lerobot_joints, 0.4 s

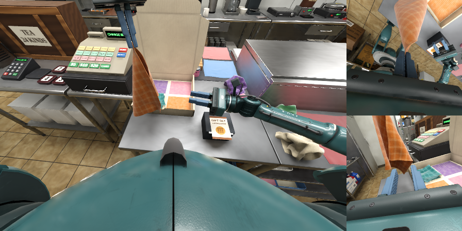R joints 47 59 -69 109 -9 29 -109, 447 -78 177, 26 97 0, 97 -26 0, 30. L joints 137 18 -128 73 -25 98 63, 442 108 375, -31 -13 -94, 40 -92 0, 2. Torso joints 435. Base. Head 0 52. Camera 104 0 496, 62 0 -79, 0 -100 0
{"right_j1.pos": 46.6, "right_j2.pos": 59.0, "right_j3.pos": -69.1, "right_j4.pos": 108.8, "right_j5.pos": -8.6, "right_j6.pos": 28.8, "right_j7.pos": -109.2, "right_grip.pos": 28, "left_j1.pos": 137.2, "left_j2.pos": 18.2, "left_j3.pos": -128.2, "left_j4.pos": 72.6, "left_j5.pos": -25.2, "left_j6.pos": 98.3, "left_j7.pos": 62.7, "left_grip.pos": 2, "t1.pos": 435.4, "forward.pos": 0.0, "left.pos": 0.0, "turn_left.pos": 0.0, "pan.pos": 0.0, "tilt.pos": 52.0}

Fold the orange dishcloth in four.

{"right_j1.pos": 45.6, "right_j2.pos": 57.2, "right_j3.pos": -69.0, "right_j4.pos": 109.0, "right_j5.pos": -8.8, "right_j6.pos": 25.9, "right_j7.pos": -110.2, "right_grip.pos": 28, "left_j1.pos": 137.4, "left_j2.pos": 21.6, "left_j3.pos": -126.4, "left_j4.pos": 75.8, "left_j5.pos": -25.8, "left_j6.pos": 94.5, "left_j7.pos": 76.2, "left_grip.pos": 0, "t1.pos": 435.4, "forward.pos": -0.2, "left.pos": 0.0, "turn_left.pos": 0.0, "pan.pos": -0.1, "tilt.pos": 51.9}
